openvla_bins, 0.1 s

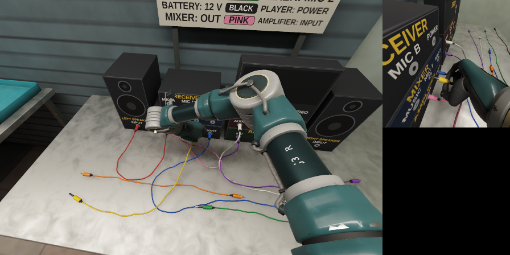R 15 14 734, 10 19 98, 98 15 -13, 2, tips 18 35 106, 19 59 108, 7 45 62, -10 43 56, -22 42 51. Base. Camera 652, 0 -67 -74

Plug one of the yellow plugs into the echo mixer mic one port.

128 127 127 128 128 128 0 127 129 128 128 128 128 128 128 128 128 128 128 128 128 128 128 128 128
